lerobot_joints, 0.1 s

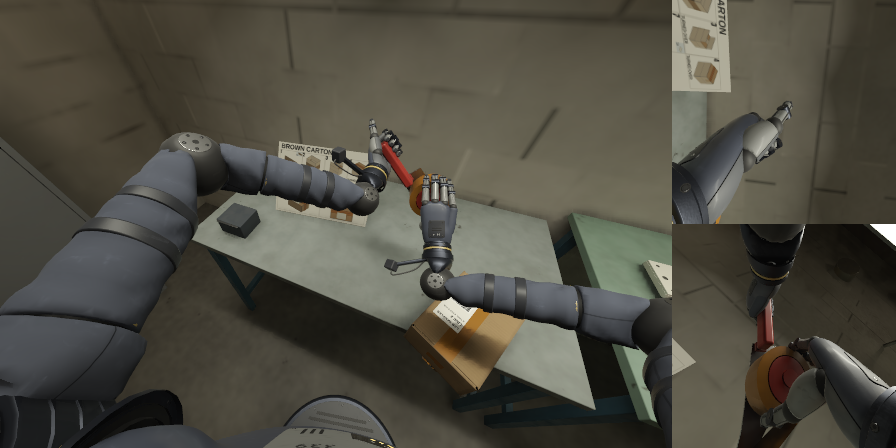R joints 65 42 -103 106 -58 -83 103, 620 -157 1117, 97 -13 -21, 24 22 95, 96, tips 16 -9 123, 21 107 122, 3 107 125, -13 104 121, -28 101 104. L joints 94 12 -116 85 -22 -63 -102, 702 -63 1267, 53 -64 56, -85 -36 39, 0, tips 65 -95 80, 22 -48 71, 5 -49 72, -12 -45 70, -29 -47 70. Torso joints 803. Base. Head 9 47. Camera 130 12 1514, 67 11 -73, 16 -99 0
{"right_j1.pos": 64.7, "right_j2.pos": 42.2, "right_j3.pos": -103.2, "right_j4.pos": 106.3, "right_j5.pos": -57.9, "right_j6.pos": -82.5, "right_j7.pos": 102.9, "right_grip.pos": 100, "right_thumb_x.pos": 15.8, "right_thumb_y.pos": -8.5, "right_thumb_z.pos": 123.4, "right_index_x.pos": 21.3, "right_index_y.pos": 107.3, "right_index_z.pos": 122.2, "right_middle_x.pos": 3.4, "right_middle_y.pos": 106.6, "right_middle_z.pos": 124.6, "right_ring_x.pos": -13.4, "right_ring_y.pos": 103.5, "right_ring_z.pos": 121.3, "right_little_x.pos": -28.2, "right_little_y.pos": 101.1, "right_little_z.pos": 104.0, "left_j1.pos": 94.3, "left_j2.pos": 11.8, "left_j3.pos": -116.5, "left_j4.pos": 84.9, "left_j5.pos": -22.5, "left_j6.pos": -63.4, "left_j7.pos": -102.3, "left_grip.pos": 0, "left_thumb_x.pos": 64.5, "left_thumb_y.pos": -95.2, "left_thumb_z.pos": 79.8, "left_index_x.pos": 22.2, "left_index_y.pos": -48.0, "left_index_z.pos": 70.8, "left_middle_x.pos": 5.0, "left_middle_y.pos": -48.6, "left_middle_z.pos": 71.5, "left_ring_x.pos": -11.9, "left_ring_y.pos": -45.4, "left_ring_z.pos": 69.7, "left_little_x.pos": -28.9, "left_little_y.pos": -47.0, "left_little_z.pos": 70.3, "t1.pos": 802.6, "forward.pos": 0.0, "left.pos": 0.0, "turn_left.pos": 0.0, "pan.pos": 9.1, "tilt.pos": 47.0}

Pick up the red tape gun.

{"right_j1.pos": 64.6, "right_j2.pos": 42.2, "right_j3.pos": -103.1, "right_j4.pos": 106.4, "right_j5.pos": -57.8, "right_j6.pos": -82.7, "right_j7.pos": 102.9, "right_grip.pos": 93, "right_thumb_x.pos": 15.8, "right_thumb_y.pos": 34.5, "right_thumb_z.pos": 125.4, "right_index_x.pos": 20.3, "right_index_y.pos": 82.6, "right_index_z.pos": 129.1, "right_middle_x.pos": 4.5, "right_middle_y.pos": 80.7, "right_middle_z.pos": 124.6, "right_ring_x.pos": -12.2, "right_ring_y.pos": 92.2, "right_ring_z.pos": 122.9, "right_little_x.pos": -28.2, "right_little_y.pos": 97.8, "right_little_z.pos": 106.2, "left_j1.pos": 94.3, "left_j2.pos": 11.9, "left_j3.pos": -116.0, "left_j4.pos": 85.3, "left_j5.pos": -21.8, "left_j6.pos": -63.3, "left_j7.pos": -102.1, "left_grip.pos": 0, "left_thumb_x.pos": 64.1, "left_thumb_y.pos": -96.1, "left_thumb_z.pos": 79.6, "left_index_x.pos": 22.3, "left_index_y.pos": -48.2, "left_index_z.pos": 68.0, "left_middle_x.pos": 5.0, "left_middle_y.pos": -49.3, "left_middle_z.pos": 68.4, "left_ring_x.pos": -12.0, "left_ring_y.pos": -45.4, "left_ring_z.pos": 67.7, "left_little_x.pos": -28.9, "left_little_y.pos": -46.5, "left_little_z.pos": 68.2, "t1.pos": 802.8, "forward.pos": 0.0, "left.pos": 0.0, "turn_left.pos": 0.0, "pan.pos": 9.0, "tilt.pos": 47.0}
